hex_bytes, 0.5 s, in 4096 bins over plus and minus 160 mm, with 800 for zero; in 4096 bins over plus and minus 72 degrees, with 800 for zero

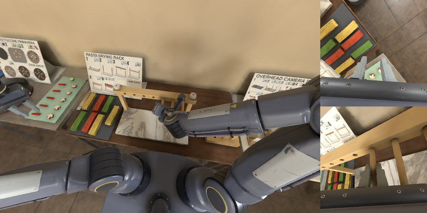R 6 490 329, -22 63 74, 87 47 -14, 11. L -552 428 261, 0 100 0, -80 0 -60, 30. Base. Camera 731, 0 83 56, 100 0 0

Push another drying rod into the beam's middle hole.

80C805806800800800BA57FC7FC801800800800BA6800800800
